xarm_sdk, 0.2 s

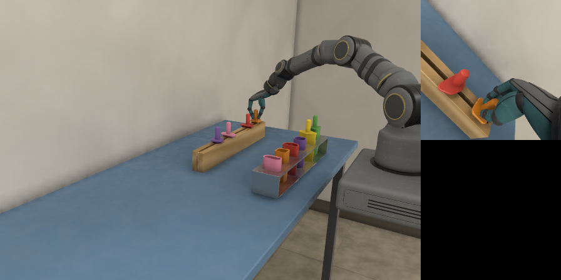R 612 -290 95, 0 0 -100, 100 -1 0, 9, tips 13 29 104, 20 50 105, 5 50 105. Base. Camera 7 1024 452, 50 -81 -30, -85 -53 1
arm.set_servo_cartesian([612.4, -290.0, 95.0, 179.9, 0.1, 89.2])
arm.set_gripper_position(91)
arm.move_thumb(13.1, 28.8, 104.2)
arm.move_index(20.1, 50.2, 105.3)
arm.move_middle(5.1, 49.7, 104.8)
base.move(0.0, 0.0, 0.0)

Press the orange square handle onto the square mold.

arm.set_servo_cartesian([613.8, -290.5, 131.6, 179.8, 0.1, 89.2])
arm.set_gripper_position(0)
arm.move_thumb(13.1, 33.8, 102.2)
arm.move_index(19.4, 46.6, 104.2)
arm.move_middle(5.0, 47.3, 103.8)
base.move(0.0, 0.1, 0.0)
